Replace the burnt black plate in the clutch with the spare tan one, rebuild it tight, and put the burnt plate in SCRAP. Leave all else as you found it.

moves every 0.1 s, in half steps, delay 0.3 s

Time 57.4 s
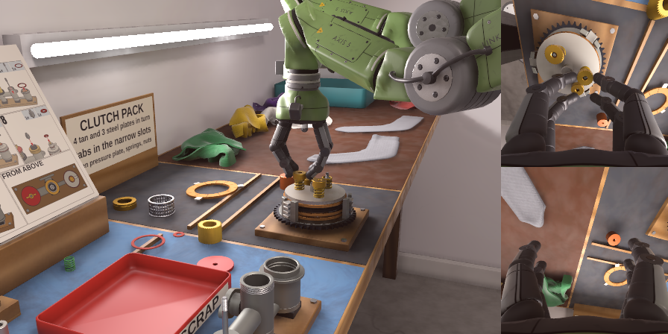C517 R529561548499600500485500401126t518426647i518574647m482574647r482426647e591508502 L525570482500600500406500533022t518520647i518481647m482483647r482517647e567520418

L482498497502382500500m500513494r500487494
L485498494502380500500i500523490
L486496488500380500500
L488498486500380500500r500489495e497488495
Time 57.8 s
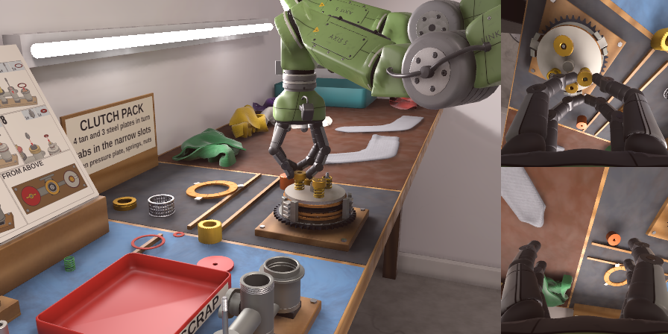C517 R529561548499600500485500401126t518426647i518574647m482574647r482426647e591508502 L523570481500600499401500484018t518517646i518483646m482494642r482506642e566518419

L490498482500380500500e499492492
Re496506501 L495496481500380500500
L499498480500380500500
L501498480500380500500
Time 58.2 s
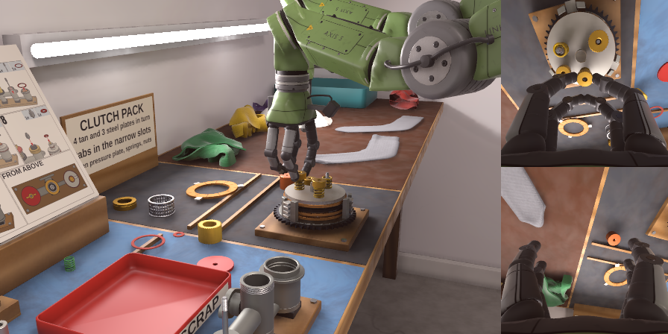C517 R529561548499600500485500401126t518426647i518574647m482574647r482426647e591508502 L520570480500600500448500414018t518517646i518483646m482494642r482506642e565514418

L505498479500382500500
L511498481500382500500
L512498484500380500500t501486495i500522491m500510496r500490496
L512498488500406500500t500493498i500511496m500505498r500495498
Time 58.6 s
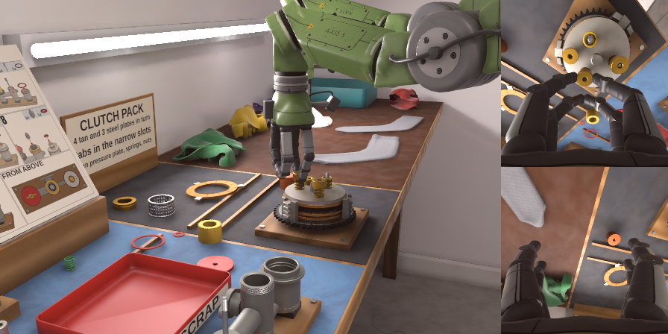C517 R529561548499600500485500401126t518426647i518574647m482574647r482426647e591509502 L519570476500600500531500405018t518517646i518483646m482494642r482505642e567512415

L507498491500446500500t499500500i500500501m500500499r500500499
L500498498500508500500t500501500i500499500m500499500r500501500
L493498503500570500500t500502500i500499500m500499500r500501500
Re498498500 L491498509500608500500t500502499i500499499m500498500r500502500e488520514
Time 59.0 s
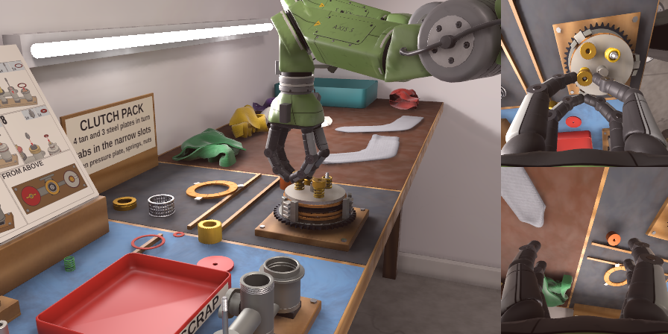C517 R529561548499600500485500401126t518426647i518574647m482574647r482426647e591509502 L521570474500600501587500450019t518517646i518482646m482494642r482506642e569509412

L492500513500618500500t500502499i500499499m500498500r500503500
L494500515500620500500t500501500i500499499m500498500r500502500
L498498516500620500500t500499500
L504498517500620500500t500500501i500499500m500493502r500507502
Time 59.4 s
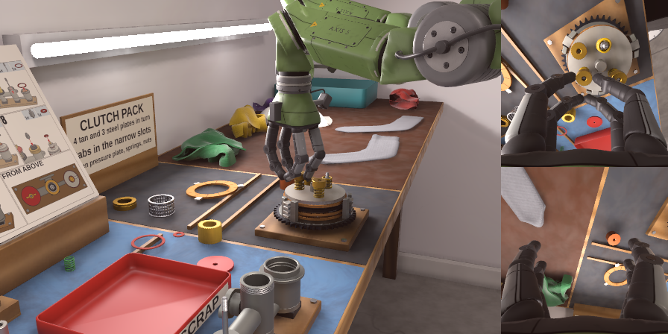C517 R529561548499600500485500401126t518426647i518574647m482574647r482426647e591509502 L520570475500600500552500415024t518520646i518480647m482492642r482508642e568510414

L506498515500620500500m500491503r500509503
L510498514500620500500t501502500m500491503r500510503
L512498512502620500500t501501500m500493502
L515498510502620500500r500504501
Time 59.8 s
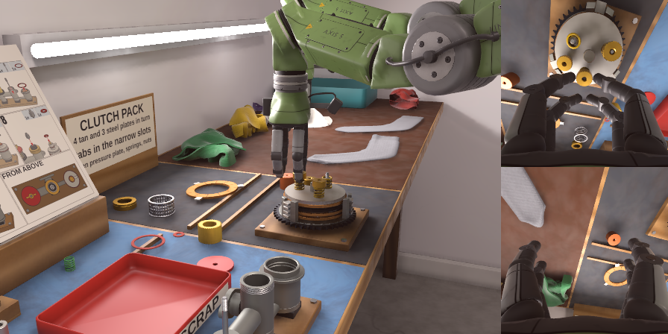C517 R529561548499600500485500401126t518426647i518574647m482574647r482426647e591508502 L519570479500600500469500405025t518520646i518479646m482487643r482513644e566513417

L517500507500620500500m500498501r500502501
L520500503500618500500t500496501i500504501m500503501r500497501
L521498497500618500500
L515498496500594500500t500495500i500504500m500505500r500495500
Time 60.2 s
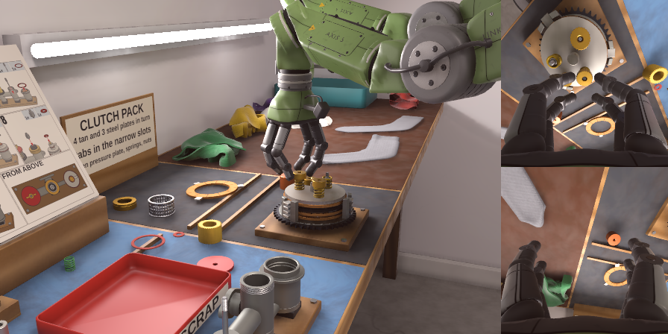C517 R529561548499600500485500401126t518426647i518574647m482574647r482426647e591508502 L522570481500600500408500462027t519522646i518479646m482479646r482520646e566516418

L510498497500554500500t500498499i500502499m500502499r500498499
L505500497500522500500t500492496i500510496m500509496r500491496
Lt500486494i500519492m500517493r500483493
Lt500483493i500522490m500520491r500480491
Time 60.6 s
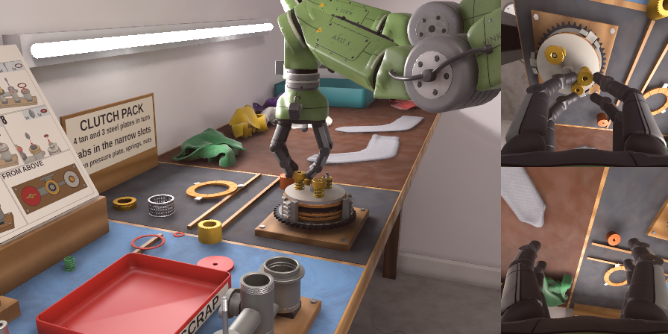C517 R529561548499600500485500401126t518426647i518574647m482574647r482426647e591508502 L525570482500600499406500533021t519518647i518482647m482483647r482517647e567519418

Lm500513494r500487494
Li500522490m500511495r500489495
L498498498500470500500
L490498501500424500500
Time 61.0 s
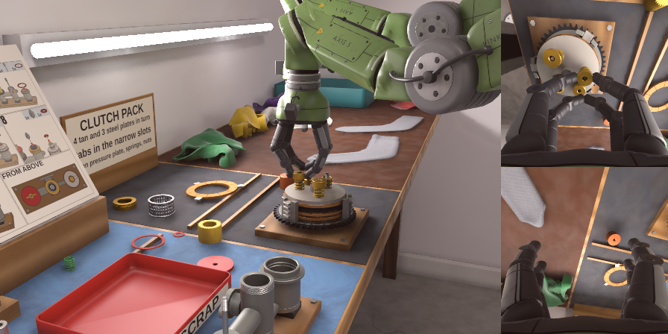C517 R529561548499600500485500401126t518426647i518574647m482574647r482426647e591508502 L525570481500600499408500538018t519517646i518483646m482494642r482506642e567519418

L486498498500392500500
L484496496500380500500
L485498492500380502500
L486498488500380502500
